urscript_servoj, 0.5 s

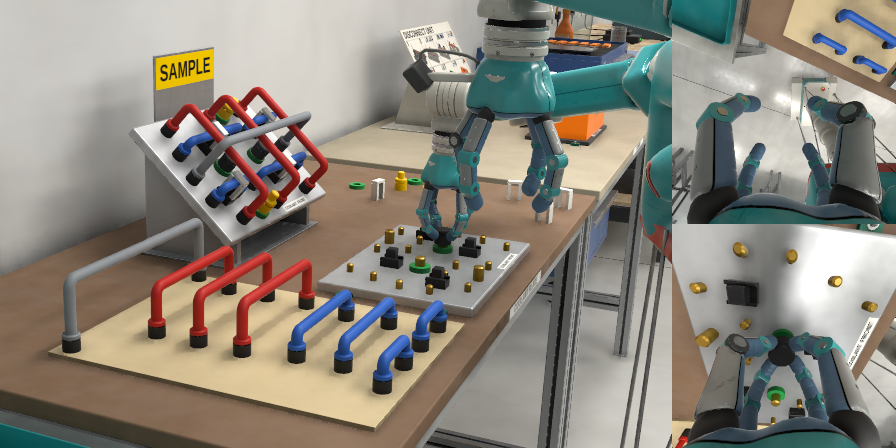R joints 48 62 -44 120 77 -98 -58, 392 -283 44, 0 0 -100, -48 88 0, 22, tips 0 -19 122, 16 0 122, 0 16 123, -20 0 122. L joints 99 80 -73 112 -67 96 10, 398 300 255, 0 -1 -100, 71 -71 0, 70, tips 0 42 123, 41 0 123, 0 -41 123, -41 0 123. Torso joints 435. Base. Camera 543 1217 477, 1 -96 -27, -100 -2 3
servoj([0.8319, 1.0862, -0.7706, 2.0880, 1.3500, -1.7138, -1.0109]) # right
rq_move(211) # right
set_thumb([0.000, -0.019, 0.122]) # right
set_index([0.016, 0.000, 0.122]) # right
set_middle([0.000, 0.016, 0.123]) # right
set_ring([-0.020, 0.000, 0.122]) # right
servoj([1.7261, 1.3978, -1.2719, 1.9602, -1.1626, 1.6804, 0.1754]) # left
rq_move(114) # left
set_thumb([0.000, 0.042, 0.123]) # left
set_index([0.041, 0.000, 0.123]) # left
set_middle([0.000, -0.041, 0.123]) # left
set_ring([-0.041, 0.000, 0.123]) # left
set_torso([0.435])
set_base([0.000, 0.000, 0.0000])

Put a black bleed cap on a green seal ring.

servoj([0.8259, 1.0720, -0.7652, 2.0743, 1.3407, -1.7269, -0.8454]) # right
rq_move(241) # right
set_thumb([-0.001, 0.004, 0.108]) # right
set_index([-0.004, -0.006, 0.111]) # right
set_middle([-0.007, -0.007, 0.109]) # right
set_ring([0.011, -0.005, 0.101]) # right
servoj([1.7262, 1.3952, -1.2724, 1.9572, -1.1630, 1.6811, 0.1750]) # left
set_thumb([0.000, 0.041, 0.124]) # left
set_index([0.042, 0.000, 0.123]) # left
set_middle([0.000, -0.042, 0.123]) # left
set_ring([-0.042, 0.000, 0.123]) # left
